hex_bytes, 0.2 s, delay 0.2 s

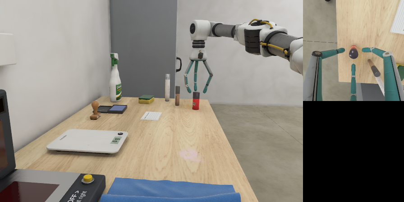R 224 215 1176, 0 100 0, -84 1 54, 66, tips 0 -39 200, 34 19 200, -34 20 200. Base. Camera 314, 0 23 97, 100 -1 0

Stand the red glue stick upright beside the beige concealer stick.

7AB7526EA8008008009F0800800800800800800800800800800800800
